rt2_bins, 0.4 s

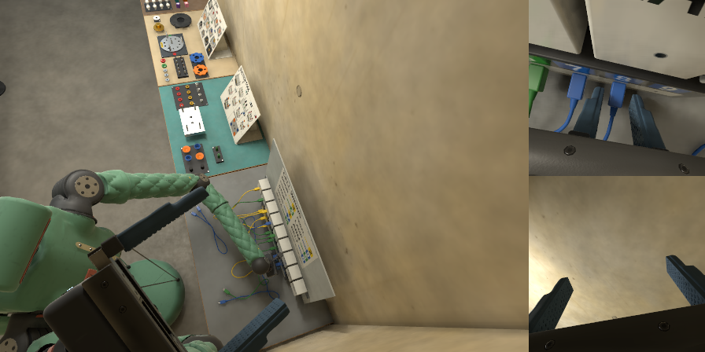R 635 -123 2211, 77 64 0, 59 -72 -36, 110. L 860 97 895, 49 16 -86, 29 -96 0, 31. Base. Camera 636 -172 2463, 9 45 -89, 100 -1 10

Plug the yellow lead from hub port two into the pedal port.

0 128 128 128 128 128 128 0 105 125 157 127 130 124 184 128 128 128
